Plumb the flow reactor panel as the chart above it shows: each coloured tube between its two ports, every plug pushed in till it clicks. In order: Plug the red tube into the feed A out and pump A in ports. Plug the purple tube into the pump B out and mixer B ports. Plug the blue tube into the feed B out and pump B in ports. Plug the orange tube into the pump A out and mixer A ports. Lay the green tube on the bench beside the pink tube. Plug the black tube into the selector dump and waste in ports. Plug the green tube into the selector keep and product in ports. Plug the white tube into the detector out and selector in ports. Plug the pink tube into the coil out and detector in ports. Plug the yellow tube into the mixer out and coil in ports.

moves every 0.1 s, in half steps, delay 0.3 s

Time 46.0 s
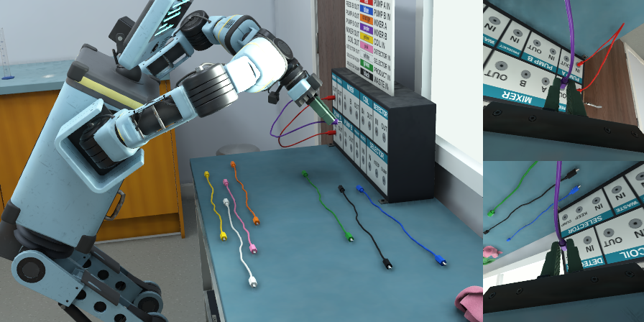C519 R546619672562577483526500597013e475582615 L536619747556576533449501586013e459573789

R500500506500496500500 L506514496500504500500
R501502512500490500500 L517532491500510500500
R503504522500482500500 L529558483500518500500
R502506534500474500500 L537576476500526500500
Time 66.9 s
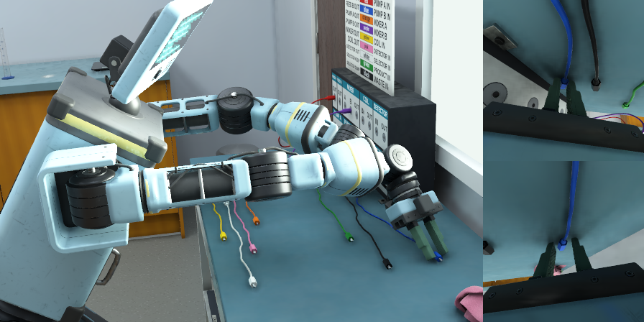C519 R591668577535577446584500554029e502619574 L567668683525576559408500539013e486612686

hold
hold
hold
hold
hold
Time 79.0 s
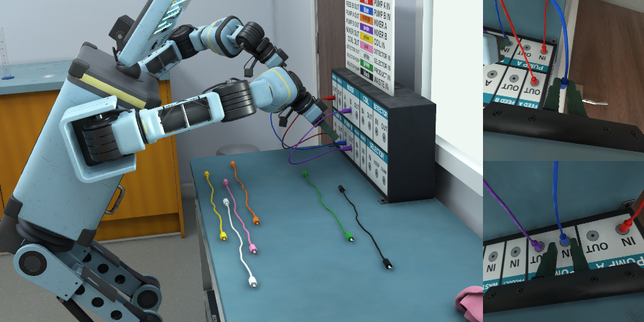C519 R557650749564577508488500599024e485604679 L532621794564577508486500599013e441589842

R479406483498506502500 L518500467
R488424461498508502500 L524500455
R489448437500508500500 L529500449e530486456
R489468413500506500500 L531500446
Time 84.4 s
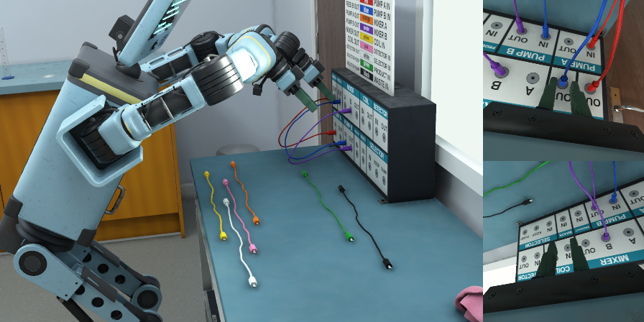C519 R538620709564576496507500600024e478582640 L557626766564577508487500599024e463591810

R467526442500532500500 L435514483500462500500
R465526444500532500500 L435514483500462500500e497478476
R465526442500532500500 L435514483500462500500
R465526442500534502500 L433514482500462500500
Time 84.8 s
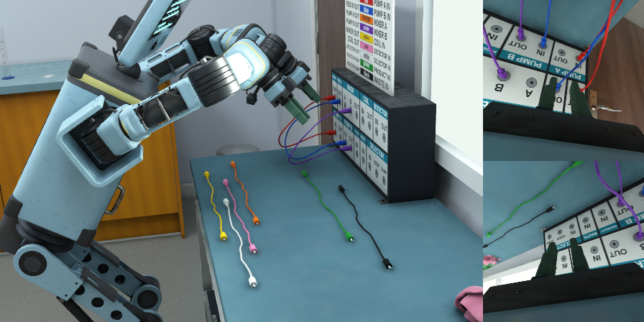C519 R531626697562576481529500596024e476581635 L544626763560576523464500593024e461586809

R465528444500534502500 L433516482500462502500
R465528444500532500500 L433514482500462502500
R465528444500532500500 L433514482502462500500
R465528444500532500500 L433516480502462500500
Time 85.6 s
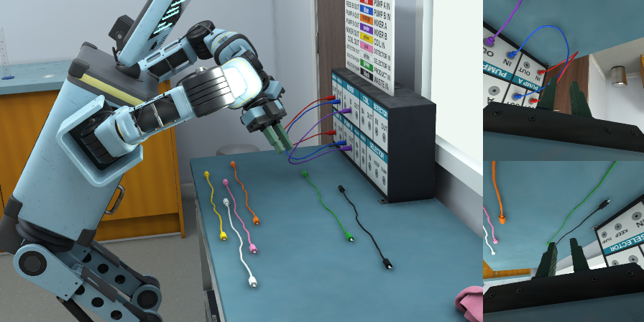C519 R515638672545576454572499570024e473585624 L514633755538576552419500559024e462582796

R463526444498532500500e487510473 L441534483500462500500e498494462
R463526444498532500500e487514471 L441538483500460500500e502504466
R463528446500534500500 L441540483500460500500e504508468
R463526446500532500500 L443540481500462500500e500502466
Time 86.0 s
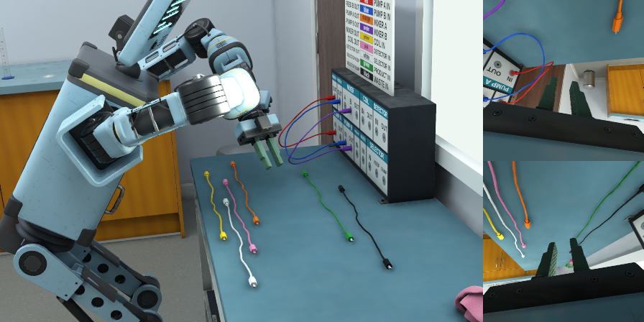C519 R507644659532577444587500550024e471588618 L500639751521576561406500533024e462579788

R465524448500530500500 L445538481500464500500e500504470
R468522454500526500500 L449534483500466500500e503510480
R478516469500520500500 L461528488500474500500
R487510483500512500500 L476518493500484500500
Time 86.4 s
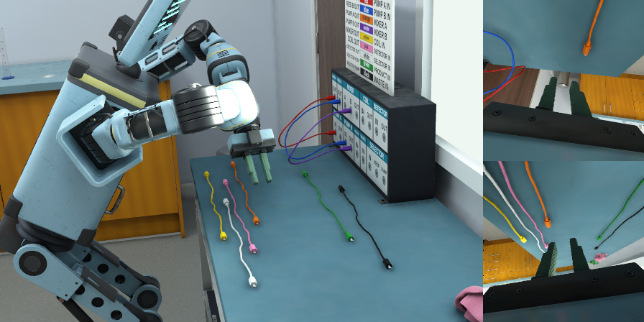C519 R499650647518576438596500527024e468591611 L487648747503576565400500504024e462579780

R492504492 L488508497
R498500498500502502500
R500500500
R500500500500500500500
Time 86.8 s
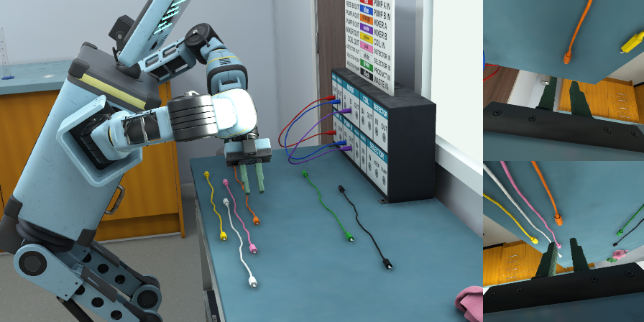C519 R494653641510576436599500515024e465595606 L480653744492576564401500487024e463581776

R500500500
hold
L502500500
hold
hold
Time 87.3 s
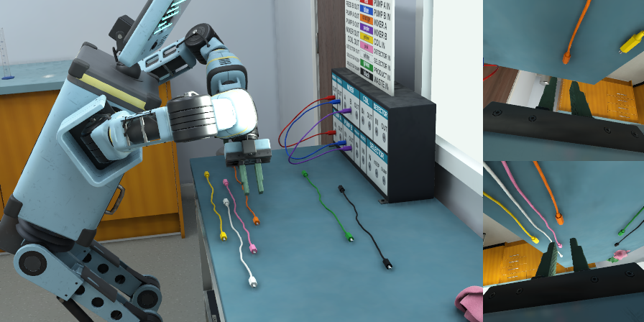C519 R494653641509577436599500514024e465595606 L480653744492576564401500487024e463581776

hold
R500516496 L500516504498506502503
R500534492 L499532510498514502500
R501548486 L499546516498522500500
R501554484 L497552516500526500500
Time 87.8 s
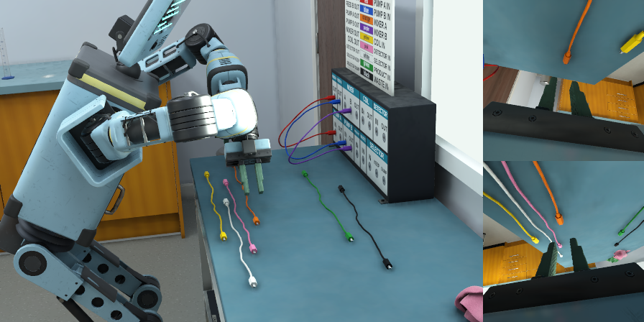C519 R494653641509577436599500514024e465595606 L480653744492576564401500487024e463582776

R501550490 L497546510500518500500
R500538496 L498538504498508500500
R500524498 L500526502
R500514500e502502500 L500516500
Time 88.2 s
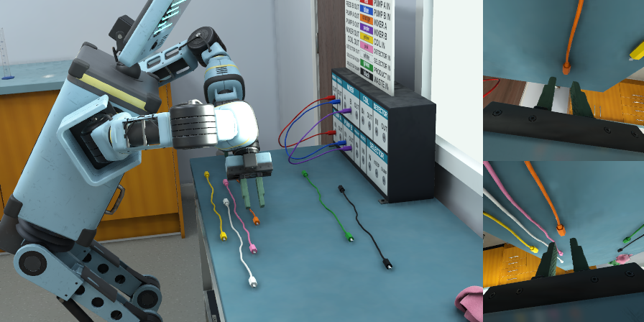C519 R494663638509576436599500514024e465600604 L480662747501577564400500502027e465585779

R500508500e502498502 L500508500
Re500496500
hold
R500500500500502500500
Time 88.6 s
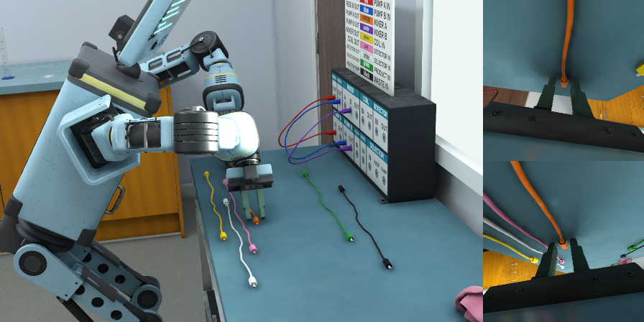C519 R494669638509576436599500514024e466602605 L480668748503577564400500506027e466588778

hold
R500500500500500500476 L500500500500500500473
hold
hold
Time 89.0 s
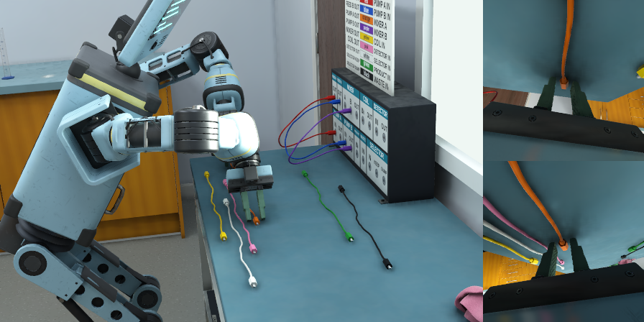C519 R494669638508577436599500513024e466602605 L480669748503577563400500505027e466588778

hold
hold
hold
R500490502 L500490498
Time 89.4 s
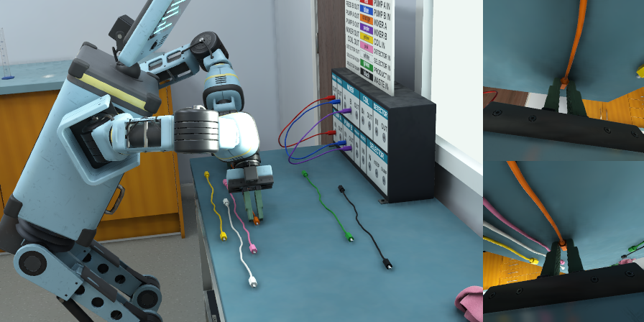C519 R494669638509577436599500513013e466602605 L480669748503577563400500505013e466588778

R500476502500498500500 L500476496500502500500
R500456506500492500500 L502454492500510500500
R501438512500484500500 L505436488502518500500e480456499
R503428518500476500500 L509428486502526500500
R507428524500468500500 L515426487500534500500
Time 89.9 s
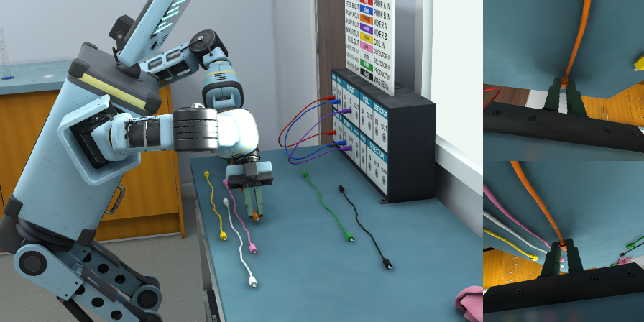C519 R494666638509577436599500515013e466601605 L480665747504577563400500507013e465587779

R514434533498466500500 L526430493500536500500
R524440541498466500500e499462516 L538434504500536500500
R534446548500466500500 L547442513500534500500
R539450554500466500500 L557448519500534500500
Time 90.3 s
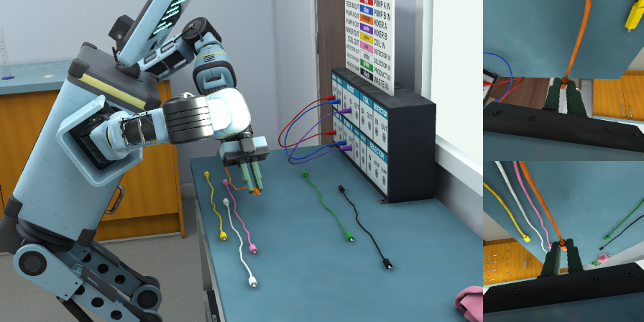C519 R495650643523577440594500535013e463595604 L482649744518577561404500529013e461577780

R541458558500466500500 L563456521500536500500
R543464560500464500500 L567466524500536500500e490490546
R543470564500464500500 L573476526500536500500e492494546
R545474566500466500500 L575482526500536500500e495504550
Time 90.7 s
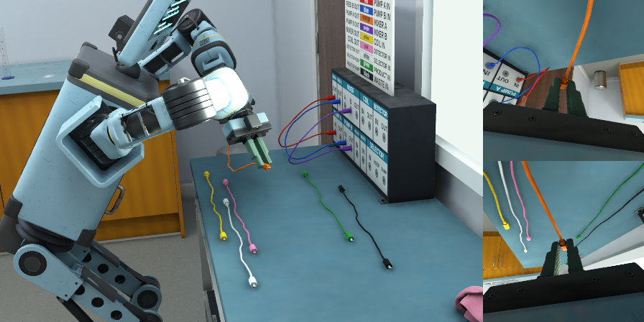C519 R503639654538576448581500558013e464587608 L494637748534577554416500553013e457571787

R547480567500466500500 L575484526500536500500e505526556
R546482569500464500500 L577484528500536498500e507534558
R546484569500464500500 L577486528500536498500
R544484568502466500500 L573486526500536500500
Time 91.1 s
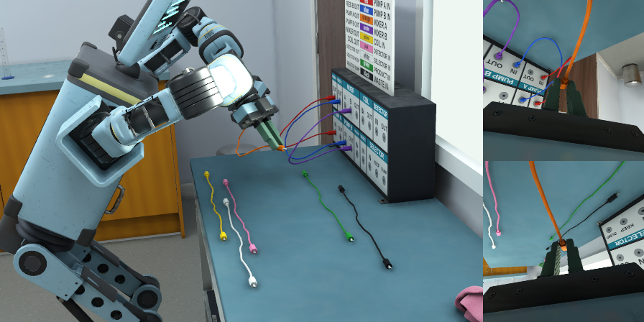C519 R513632668550576459563500578013e467583616 L509631753547577543433499575013e456571798

R544486568502466500500 L571488524500536500500
R544484570500464500500 L565498521498538500500
R544484570500464498500e514498531 L547524515498536500500
R544486570500466498500e514498533 L534550508500534498500
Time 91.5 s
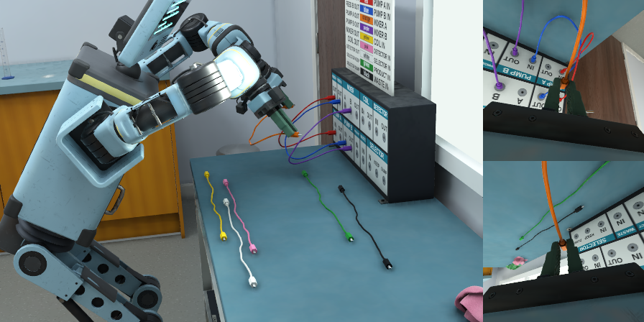C519 R523628683558577474540500592013e471582623 L526628759557577529456499590013e457577809

R542486568500466500500e514500533 L534568504500526498500
R542484568502466500500 L540578504500516500500
R541486564502466500500 L550578507500508500500
R537488560500470500500 L552570507
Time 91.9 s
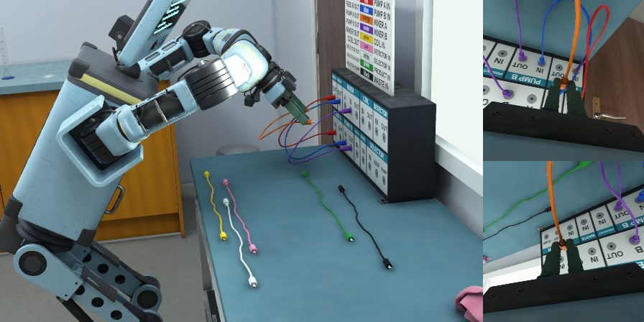C519 R533625699564576490515501599013e475582631 L536635762563576513481499598013e457584817

R528490546500478500500 L540550504
R515494527500486500500 L524530503
R505496510 L512512501
hold
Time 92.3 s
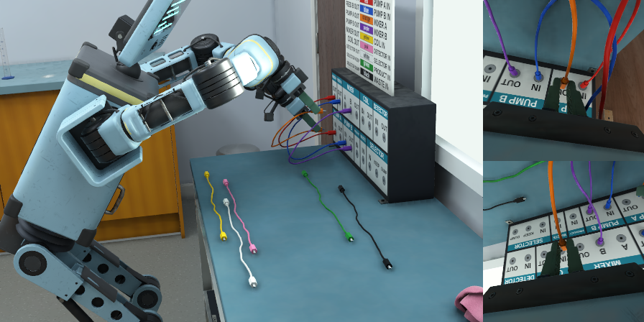C519 R542621713564577506491500600013e478583638 L547651764564577509486499599013e462594816

hold
hold
hold
L500500500
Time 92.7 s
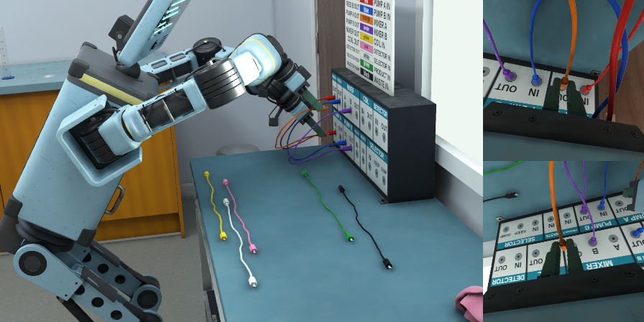C519 R543621715564577509486500599013e479584640 L549653764564576509486499599013e463597814

L506504502
L520516505
L532522506
L536516508
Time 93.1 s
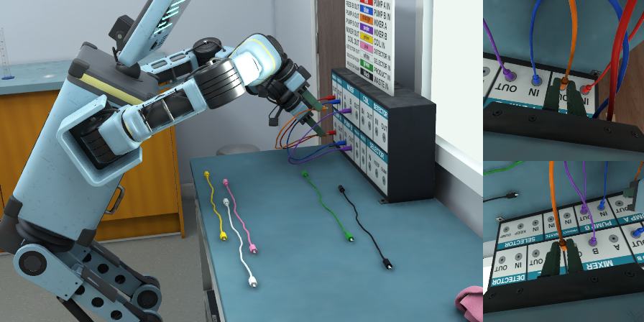C519 R543621715564577509486500599013e479584640 L550653764564576509486499599013e463597814

L532508506
L524504503
L520500503
L518498503
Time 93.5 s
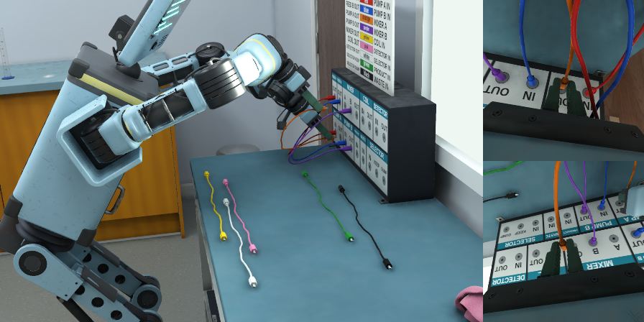C519 R543621715564577509487500599013e479584640 L556657765564576509486499599013e465601812

L518498503
L522498503500502500500
L524500503
L520500503
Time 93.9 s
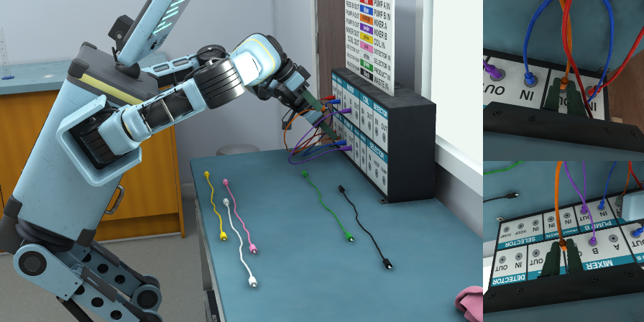C519 R543621715564577509486500599013e479584640 L560657766564576509486500599013e466603809

hold
hold
L506500500
L498500500
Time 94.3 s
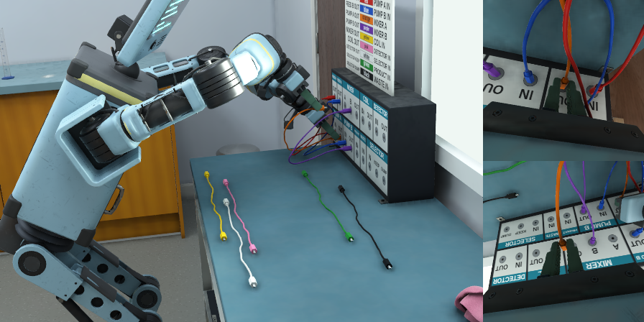C519 R542620715564576509486500599013e479584640 L561657766563577509486499599013e467603808

L496500500
hold
hold
hold
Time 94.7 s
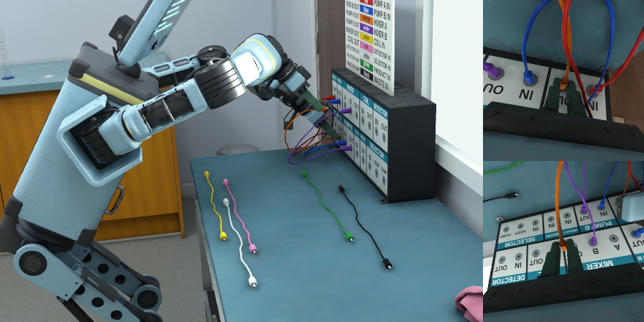C519 R543621715564577509487500599013e479584640 L561657766564576509487500599013e467603809

L496498498500500502515
L496498498500500502511
hold
L502500502
hold
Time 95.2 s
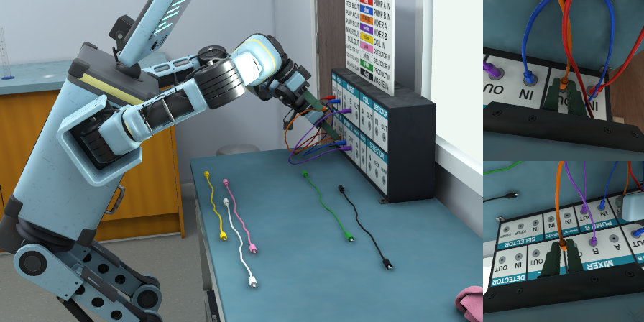C519 R543621715564577509487500599013e479584640 L560657766564576509487500599021e467603809

L500500500
hold
hold
L494490500
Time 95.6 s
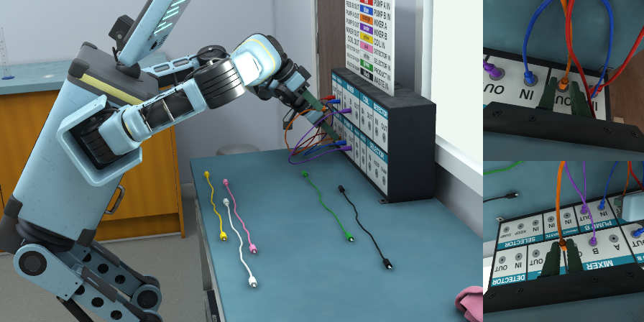C519 R543621715564577509487500599013e479584640 L560657766564576509487500599024e466603809

L484478497e494474504
L466456494500498502500e485460513
L450436493500496502500
R502498506 L442424495500494502500
R503500514 L444416495500494502500
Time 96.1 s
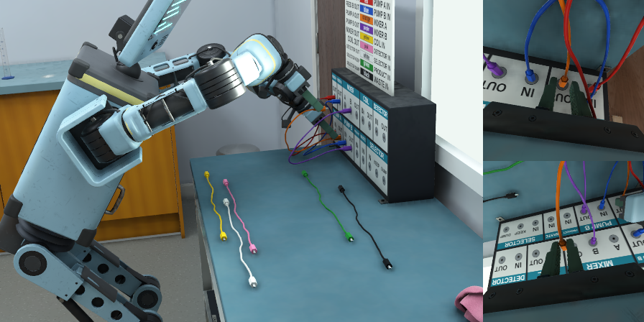C519 R543621715564577509486500599013e479584640 L559655766564576509487500599024e466600810

R505502526 L462410502500492502500
R508502538 L478408509500492502500
R511500549 L476426533500492500500
R513500557 L469448558500494500500
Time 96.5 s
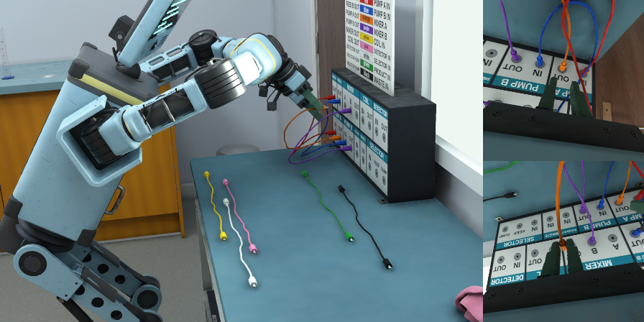C519 R544621716564577509487500599013e479584641 L547639764564576511483500599024e460589815

R513500563 L462470580500494502500
R513502563 L457482592500492502500e448488571
R515502559 L455488594500492500500e446498573
R515500559 L457490586500494500500e452518572
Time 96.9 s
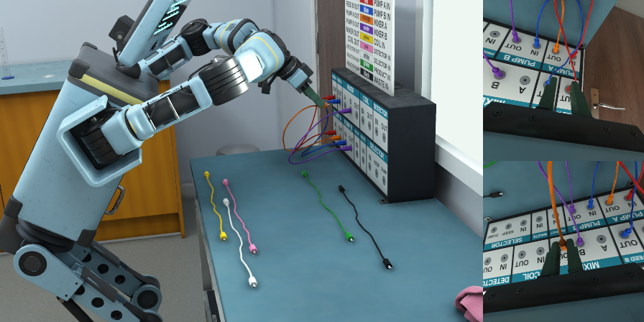C519 R546621726564577509487500599013e481584652 L541622771563576515478500597024e454582820

R513502559 L469494562500496502500e467524552
R511502553 L480496541
R508510536 L491498518
R505518520 L498498504500498500500
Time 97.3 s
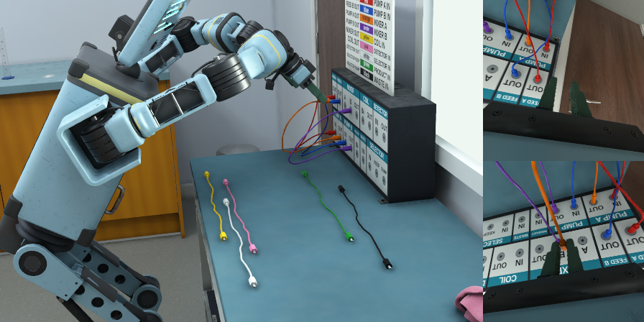C519 R549621740564577508487500599013e482586667 L531619791562577517473500596024e443582836

R504520508
R502514504
hold
hold
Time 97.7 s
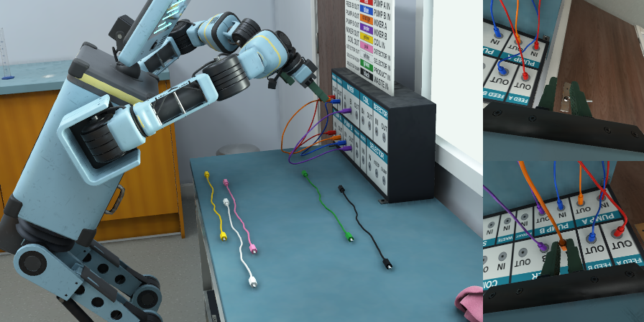C519 R551623749564576509487500599013e482588676 L528618797561577518471500596024e440584840

hold
R514512499500498500500
R530522500
R536520504500498500500
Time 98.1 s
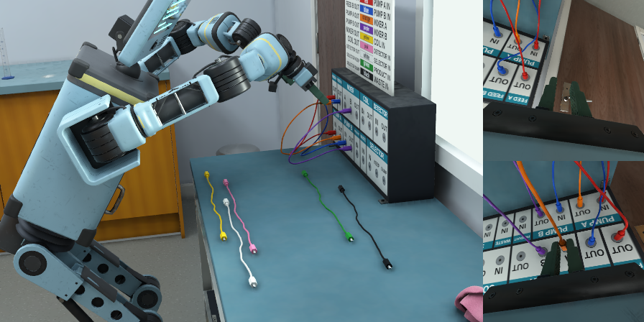C519 R551625749564576509486500599013e482589677 L528618797561577518471500596024e440584840

R532510506
R524504503
R518500501
R516500503
